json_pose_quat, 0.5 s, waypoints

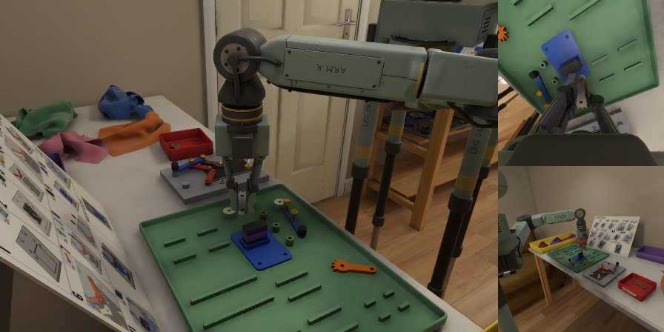R 691 -107 83, 0 1 -100, 66 -75 0, 13. Camera 1118 265 436, -68 -57 -45, -64 76 1
{"arm": {"position": [0.691, -0.107, 0.083], "rotation": [0.002, -0.936, -0.353, -0.003], "gripper": 0.013}}

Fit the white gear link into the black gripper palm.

{"arm": {"position": [0.596, -0.238, 0.080], "rotation": [0.000, -0.960, -0.280, 0.002], "gripper": 0.008}}
